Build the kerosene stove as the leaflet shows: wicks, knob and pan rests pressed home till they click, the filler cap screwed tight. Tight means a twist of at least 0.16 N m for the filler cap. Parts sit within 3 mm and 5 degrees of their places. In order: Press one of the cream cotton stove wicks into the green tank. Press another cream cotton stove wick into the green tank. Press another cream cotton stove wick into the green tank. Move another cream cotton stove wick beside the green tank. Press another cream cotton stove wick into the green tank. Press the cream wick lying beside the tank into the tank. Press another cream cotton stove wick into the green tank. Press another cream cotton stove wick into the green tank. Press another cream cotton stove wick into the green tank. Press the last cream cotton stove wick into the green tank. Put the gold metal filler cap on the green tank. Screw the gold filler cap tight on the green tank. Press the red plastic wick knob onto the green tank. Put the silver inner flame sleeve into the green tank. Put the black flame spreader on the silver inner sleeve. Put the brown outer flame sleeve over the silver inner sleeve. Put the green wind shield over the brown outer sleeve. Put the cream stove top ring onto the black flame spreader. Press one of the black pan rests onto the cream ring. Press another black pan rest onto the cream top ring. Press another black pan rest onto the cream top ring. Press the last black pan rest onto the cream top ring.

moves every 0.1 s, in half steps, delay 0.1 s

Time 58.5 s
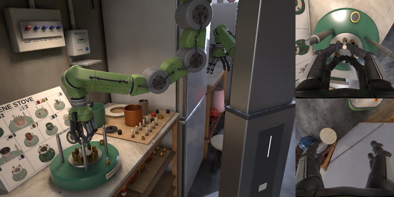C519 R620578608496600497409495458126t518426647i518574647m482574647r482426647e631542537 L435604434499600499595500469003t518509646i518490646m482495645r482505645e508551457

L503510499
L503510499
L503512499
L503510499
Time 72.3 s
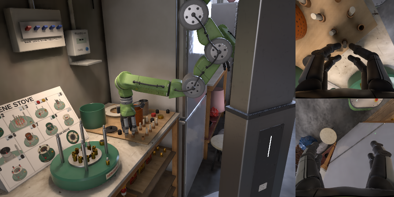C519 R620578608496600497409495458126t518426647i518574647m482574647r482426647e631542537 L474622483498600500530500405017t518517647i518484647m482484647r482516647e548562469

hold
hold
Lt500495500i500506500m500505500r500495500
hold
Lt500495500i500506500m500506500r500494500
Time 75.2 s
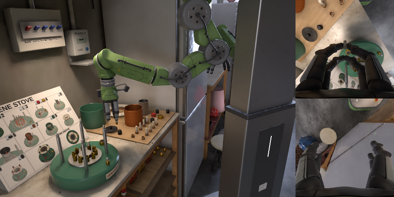C519 R620578608496600497409495458126t518426647i518574647m482574647r482426647e631542537 L456593458499600500530501405003t518510646i518491647m482495645r482505645e529549467

L449482425
L448484422
L450496423e443480470
L450510426
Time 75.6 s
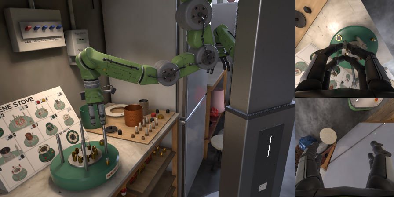C519 R620578608496600497409495458126t518426647i518574647m482574647r482426647e631542537 L444590441499600500530501404003t518510646i518491647m482495645r482505645e515544461

L459528442
L478548469
L494552490
L500540500
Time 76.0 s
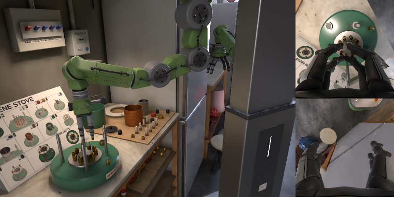C519 R620578608496600497409495458126t518426647i518574647m482574647r482426647e631542537 L438599433499600500530500404003t518510646i518491647m482495645r482505645e509546457

L503524502
L503510502
hold
hold
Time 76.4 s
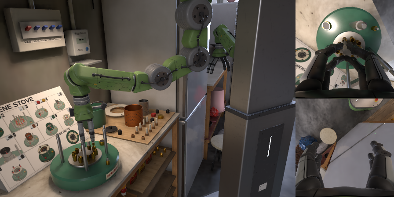C519 R620578608496600497409495458126t518426647i518574647m482574647r482426647e631542537 L438602434498600500530500405003t518510646i518491647m482495645r482505645e510548457

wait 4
L504498500
hold
hold
hold
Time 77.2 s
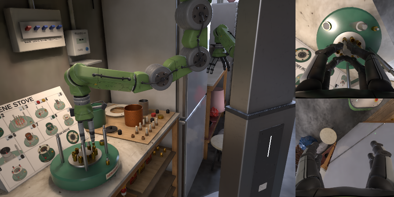C519 R620578608496600497409495458126t518426647i518574647m482574647r482426647e631542537 L438602434498600500530500405003t518510646i518491647m482495645r482505645e510548457

L501502498
L501504498
L503506499
L503508499
L503508499
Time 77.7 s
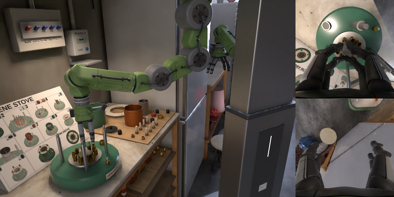C519 R620578608496600497409495458126t518426647i518574647m482574647r482426647e631542537 L438604434498600500530500405003t518510646i518491647m482495645r482505645e510549457

L501508498
L501510498
L503512499
L503514499
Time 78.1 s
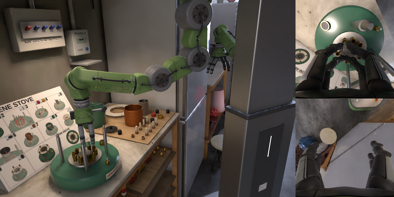C519 R620578608496600497409495458126t518426647i518574647m482574647r482426647e631542537 L438606434498600500530500405003t518510646i518491647m482495645r482505645e510550457

L503514499
L503508499
hold
hold
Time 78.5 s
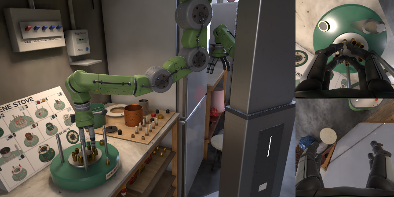C519 R620578608496600497409495458126t518426647i518574647m482574647r482426647e631542537 L438609434498600500530500405003t518510646i518491647m482495645r482505645e510551457

L503502499
L503506499
L503508499
L504508498
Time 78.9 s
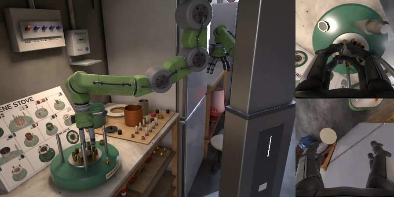C519 R620578608496600497409495458126t518426647i518574647m482574647r482426647e631542537 L438610434498600500530500405003t518510646i518491647m482495645r482505645e511551457

L504510498
L504514498
L503518499
L503520499
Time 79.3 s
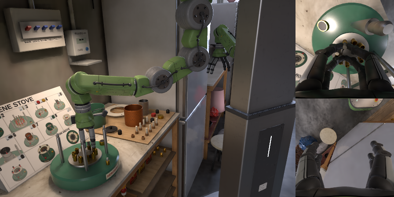C519 R621578608496600497409495458126t518426647i518574647m482574647r482426647e631542537 L438610434498600499530500405003t518509646i518491646m482495645r482505645e510551457

L503520499t500476486i500534479
Li500535478
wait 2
L504514498
L505508499
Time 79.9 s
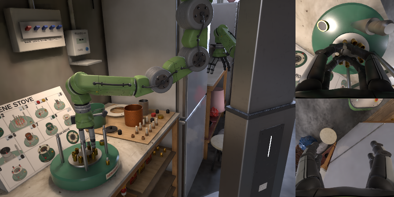C519 R621578608496600497409495458126t518426647i518574647m482574647r482426647e631542537 L438610434498600500530500405003t519509646i518491646m482495645r482505645e510551457

L503504499
L503500499
L503498499
L503496499
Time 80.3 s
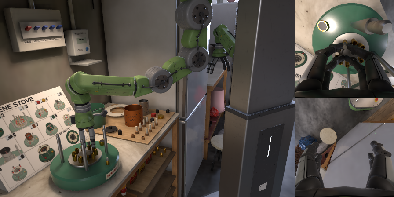C519 R620578608496600497409495458126t518426647i518574647m482574647r482426647e631542537 L438610434498600500530500405003t518509646i518491646m482495645r482505645e510551457

L503494499
L503494499
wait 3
L503494499t500487495i500519491m500516492r500484492
Lt500501500i500501500m500501500r500499500
Li500499500m500499500r500501500
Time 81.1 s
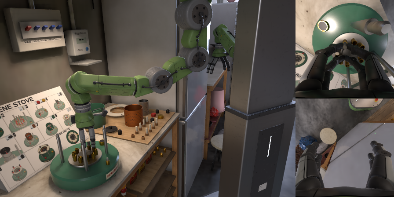C519 R620578608496600497409495458126t518426647i518574647m482574647r482426647e631542537 L438609434498600500530500405004t518510647i518490647m482495645r482505645e511551457

Lt500501499i500499499m500499499r500501499
Lt500501499i500499499m500499499r500501499
Lt500502500i500498500m500498500r500502500
Lt500504500i500495500m500494501r500506501
Li500496500m500493501r500507501
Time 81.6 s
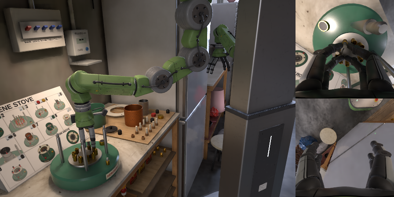C519 R620578608496600497409495458126t518426647i518574647m482574647r482426647e631542537 L438609434498600500530500405011t518514646i518487647m482492645r482508645e511551457

Lt500501500i500498500m500494501r500506501
hold
hold
Lm500499500r500501500
hold
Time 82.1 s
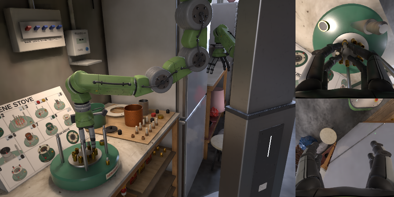C519 R620578608496600497409495458126t518426647i518574647m482574647r482426647e631542537 L438609434498600500530500405015t518515646i518484647m482485646r482515646e511551457

hold
L504480498
L504460498
L503438499
L503426502
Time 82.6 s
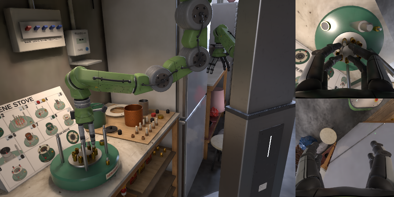C519 R620578608496600497409495458126t518426647i518574647m482574647r482426647e631542537 L438602434498600500530500405015t518515646i518484647m482484646r482516646e511548457

L511420513500494500500
L523424529501486498500
L534440549501478498500
L544460560501470498500
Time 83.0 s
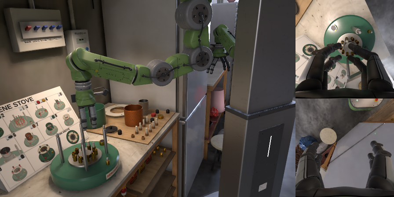C519 R620578608496600497409495458126t518426647i518574647m482574647r482426647e631542537 L442586440498600499539500408015t518515646i518484647m482484646r482516646e514543460

L549476560501466498500
L547488555501466498500
L548502553501466498500e548508521
L551512557501466498500e553508521
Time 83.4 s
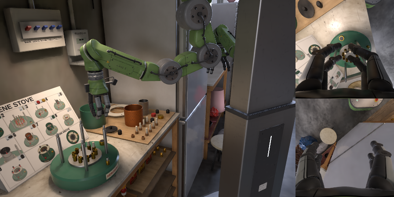C519 R620578608496600497409495458126t518426647i518574647m482574647r482426647e631542537 L451583451498600498557500418015t518515646i518484647m482484646r482516646e521544464

L554524563501466498500e558514519
L556534567501466498500e562518517
L557536569503468499500e561522514
Re500498500 L554536570503468499500e555526508
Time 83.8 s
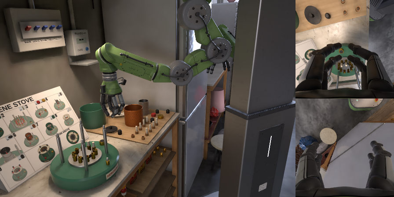C519 R620578608496600497409495458126t518426647i518574647m482574647r482426647e631542537 L463590467498600498578500438015t518515646i518484647m482484646r482516646e537549469

L555536568501468498500
L555536568501468498500
L554536567503468499500
L551540564503470499500
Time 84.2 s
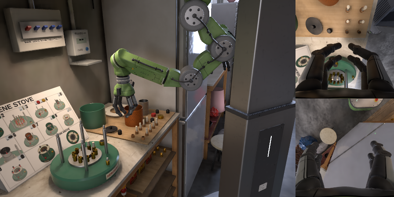C519 R620578608496600497409495458126t518426647i518574647m482574647r482426647e631542537 L475598482499600498591500458015t518515646i518484647m482484646r482516646e547556469

L539556548501478498500
L526572531501486498500
L513574514502492501500
L502566504
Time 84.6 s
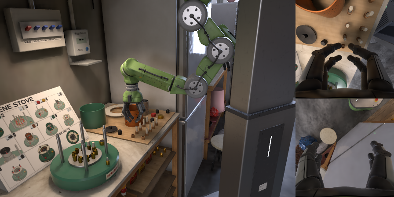C519 R620578608496600497409495458126t518426647i518574647m482574647r482426647e631542537 L481612490499600497595500469015t518515646i518484647m482484646r482516646e552563467

L499550497
L500534496
L501516498
hold
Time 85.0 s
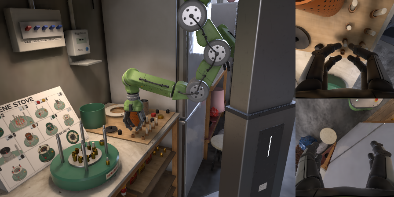C519 R620578608496600497409495458126t518426647i518574647m482574647r482426647e631542537 L481620490499600498595500470015t518515646i518484647m482484646r482516646e553566467

L501498498
hold
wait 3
L499500497
hold
